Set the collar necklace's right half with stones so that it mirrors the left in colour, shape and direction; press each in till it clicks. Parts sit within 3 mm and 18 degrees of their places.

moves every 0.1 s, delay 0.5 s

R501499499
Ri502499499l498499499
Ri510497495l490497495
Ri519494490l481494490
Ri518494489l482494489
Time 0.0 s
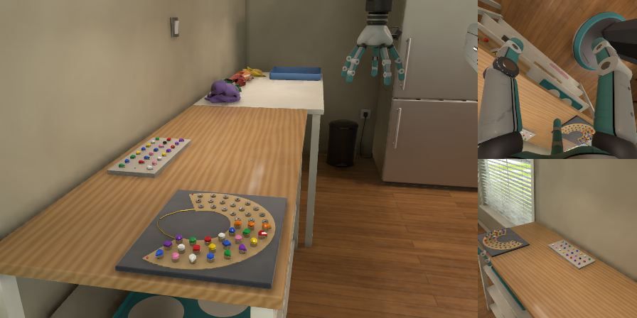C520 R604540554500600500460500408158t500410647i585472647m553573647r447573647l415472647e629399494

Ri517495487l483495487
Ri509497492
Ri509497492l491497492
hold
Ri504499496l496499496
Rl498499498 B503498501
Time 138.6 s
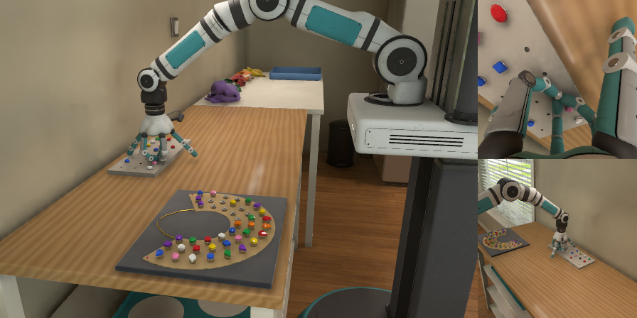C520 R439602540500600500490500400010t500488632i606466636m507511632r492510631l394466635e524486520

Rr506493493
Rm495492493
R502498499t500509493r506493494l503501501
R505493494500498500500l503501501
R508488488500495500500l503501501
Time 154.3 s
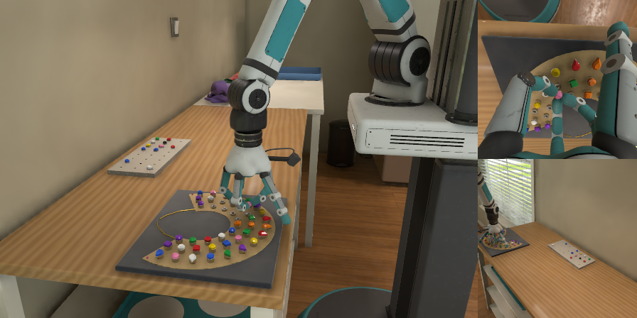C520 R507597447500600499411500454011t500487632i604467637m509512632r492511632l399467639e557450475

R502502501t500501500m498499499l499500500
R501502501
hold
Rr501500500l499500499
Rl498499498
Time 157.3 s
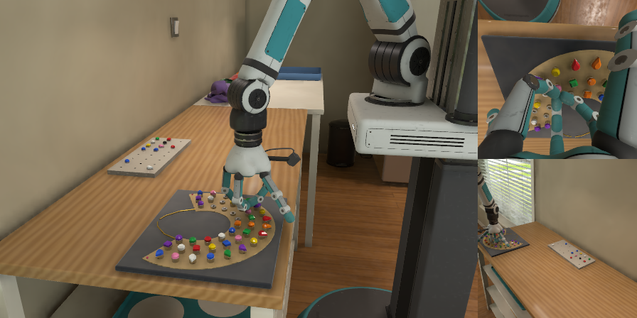C520 R507597447500600499411500454001t500493633i613464629m507508634r494506635l388464630e557450475

R462492538
R455492543m501501500
R453493546501501500500
R453494546
R453495546500501501500
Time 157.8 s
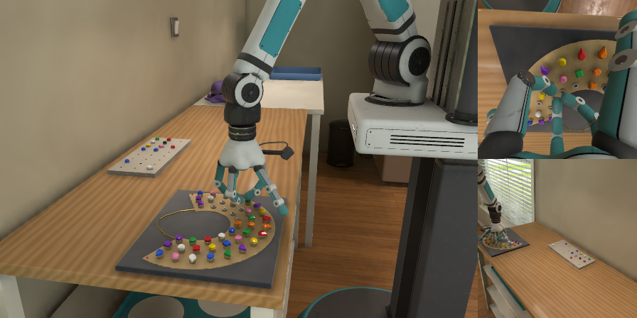C520 R501594453500600499411500454017t500483633i613464629m509513633r490513633l388464630e555450480

R453496546500501501500
R453497546
R453498546501501501500
R453499546
R454500546
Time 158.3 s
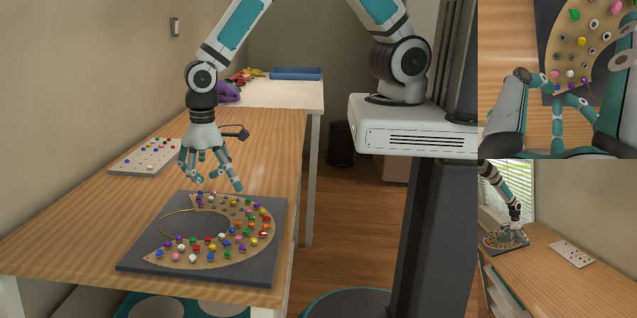C520 R478591474501600499411501455021t500481632i613464629m511515633r489515633l388464630e547454489

R453501546500501501500
R454502545
R459502540
R464502535501501501500
R468502531
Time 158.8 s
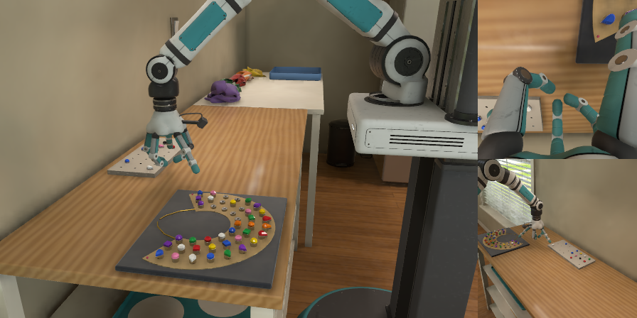C520 R450590502500600499410500457021t500481632i613464629m511515633r489515633l388464630e531469503

R475503526
R480503520
R482503518
R486504515
R490507511500501503500
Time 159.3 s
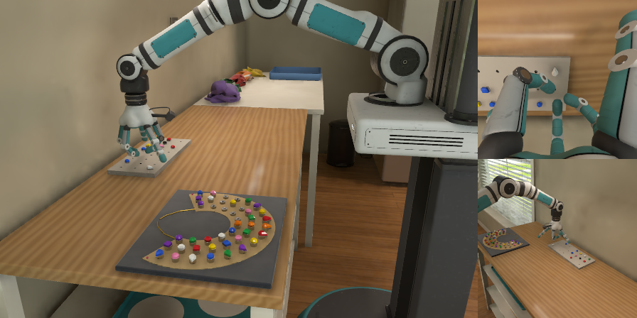C520 R429591522501600499409500458021t500481632i613464629m511515633r489515633l388464630e522487511

R494505507
R498502504501500502500
R500501502
R501499501500500501500
hold
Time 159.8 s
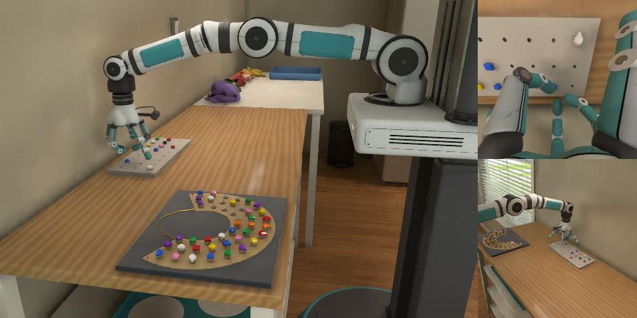C520 R417593533500600500409500458021t500481632i613464629m511515633r489515633l388464630e516511516

hold
hold
hold
hold
hold
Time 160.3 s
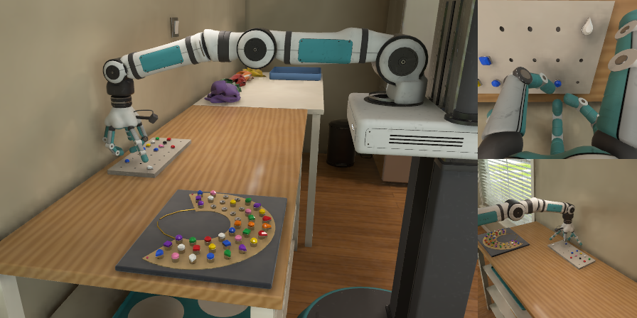C520 R415595535497600500409498458021t500481632i613464629m511515633r489515633l388464630e516515517

R503499500
hold
R502498500
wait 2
R502505500
R503512500
R503516500
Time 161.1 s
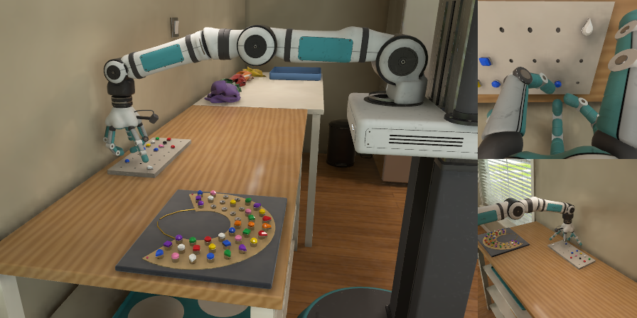C520 R415595535497600500409497459021t500481632i613464629m511515633r489515633l388464630e516514517

R502515501
R502510501
R502503501
R502499500
Rm500499500r501499500
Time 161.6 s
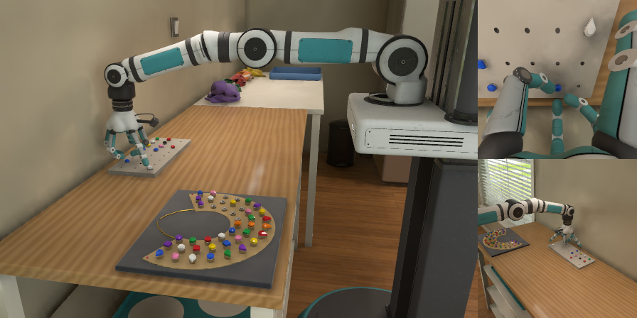C520 R415599535497600500409497459021t500481632i613464629m511515633r489515633l388464630e516515517

Rt500504500m498496500r503496500
Rt500505500m497496500
Rt500505500m497496500r503496500
Rt500501500m499499499r501499499
Rt500505496i498500502m497496496r503495496l501500501
Rt500510492i494502505m494492492r506491492l504501503
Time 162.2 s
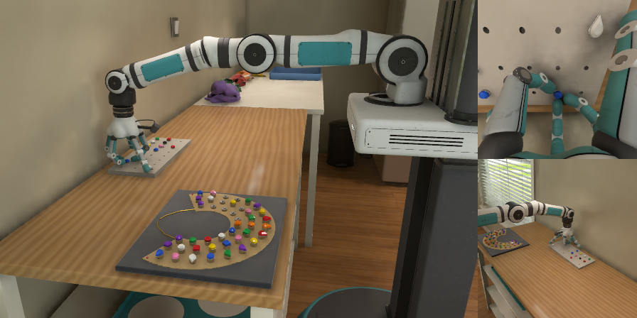C520 R415603535497600500409497459019t500482632i613464629m511514633r490514633l388464630e516519517

Rt500513489m492490491r508489490l507502506
Rt500512490i494502505
R502498501i494502505r508490491l506502505
R502497501t500512491i494502505m493490492l506502505
R502494500i494502505m494491492r508491492l506502505
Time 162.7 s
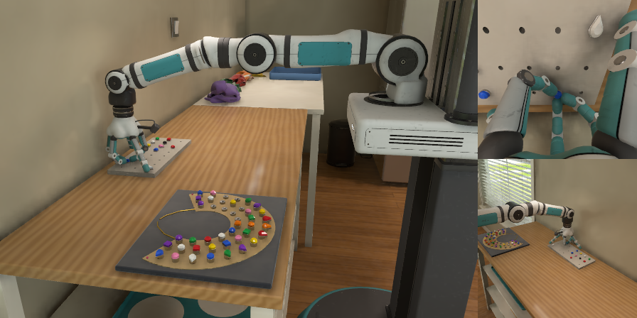C520 R415603535497600500409497459010t500487631i612464630m508510631r493510632l388464630e516519517

R502490500t500511491i494502505l505502504
R501485500t500510492i494502504m494491493r507492492l502501501
R501481501m495492493
R502486501t500509493m495492494r506493493
Ri496501502m495493494
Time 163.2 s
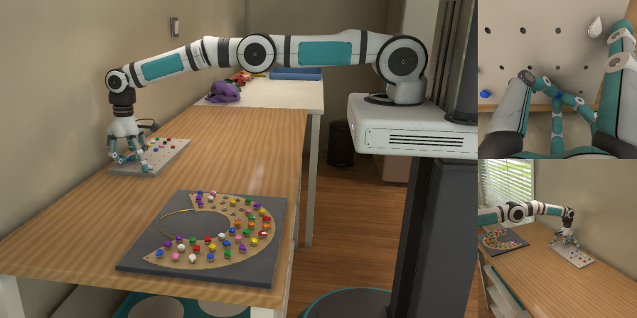C520 R415602535497600500409498459009t500487632i604466637m507510632r493510632l398467639e516518517

R502498500i495501503r506493494
Rt500508493i495501503
Ri496501502r506494494
R505496497500498499500i498501501
R509492493499495497500m496493495l496498497
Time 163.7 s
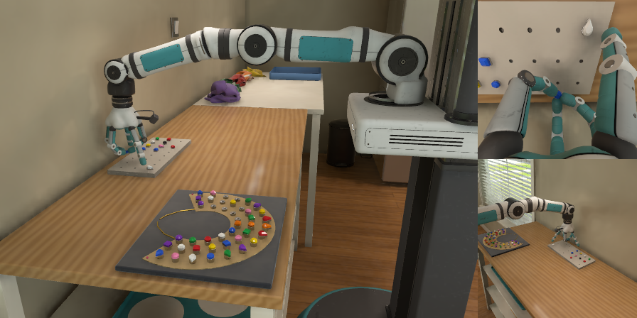C520 R415595535497600500409497459009t500487632i598468641m508510632r493510632l404469643e516513517

R514491487499493498500i499501500
R518493482500492499500
R521493479500490500500i498501501
R525495475500489500500
R533495468500489500500
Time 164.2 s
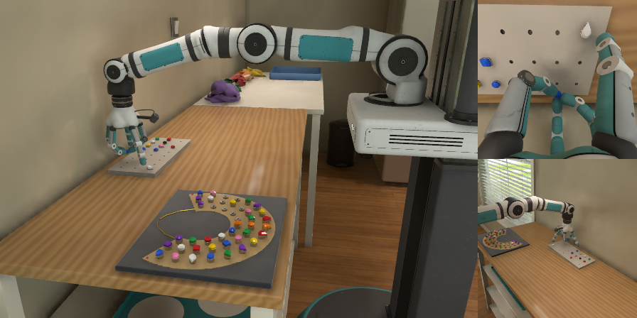C520 R416595534498600500410499457009t500487632i592470644m508510632r493510632l405469643e516513516

R538494461500487500500
R543494456500486499500
R546496453500485499500
R546496452500485499500
R546497452499485499500
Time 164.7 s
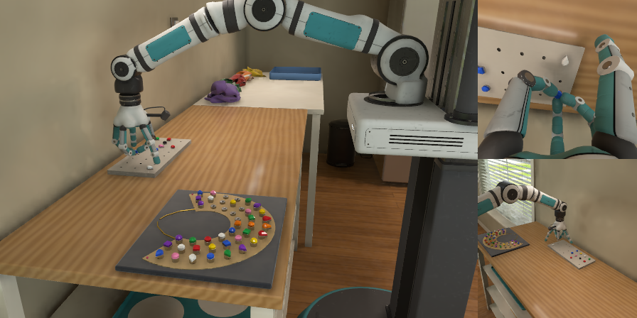C520 R427592522500600500419500442009t500487632i590471645m508510632r493510632l405469643e520492512

R546498452499484499500
R546499453500484500500
R546499453500485500500
R546500452499485499500
R546501452499484499500
